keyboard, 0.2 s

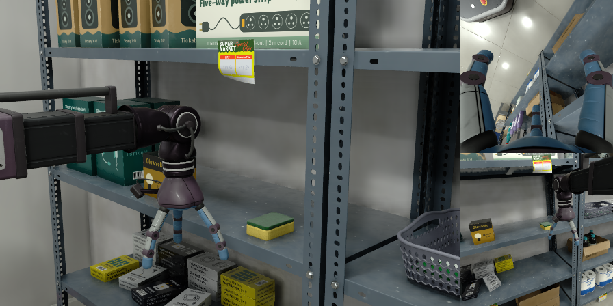R -91 391 978, 3 100 -3, 74 0 68, 142, tips 0 -82 146, 71 41 147, -71 41 147. Camera 417, 0 20 98, 100 0 0

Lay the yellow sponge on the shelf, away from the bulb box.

> a2 s2
